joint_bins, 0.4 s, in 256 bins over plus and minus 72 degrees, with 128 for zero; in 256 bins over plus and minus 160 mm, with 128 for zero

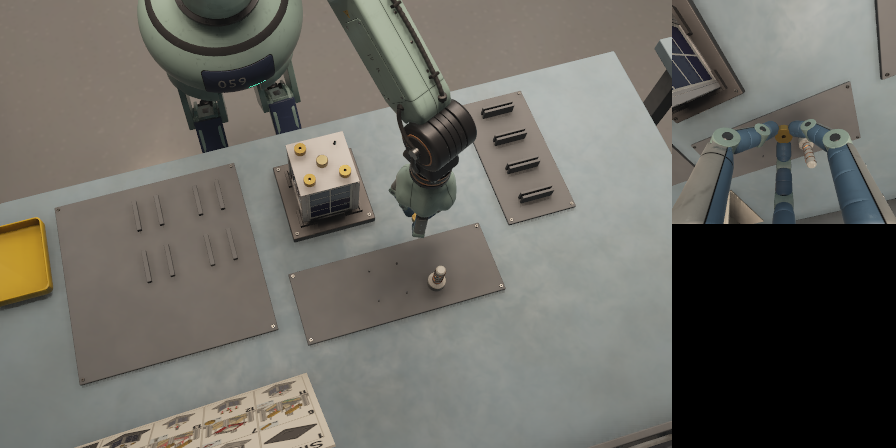R joints -22 34 86 -4 52 -12, 510 207 94, 1 0 -100, 81 59 0, 14, tips 0 -16 146, 13 7 147, -13 7 146. Torso joints 280. Base. Camera 934 -64 1136, -39 12 -91, 29 96 0

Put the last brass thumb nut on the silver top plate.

129 110 145 128 129 54 1 128 129 127 126 127 126 130 127 126 128 128 128 128
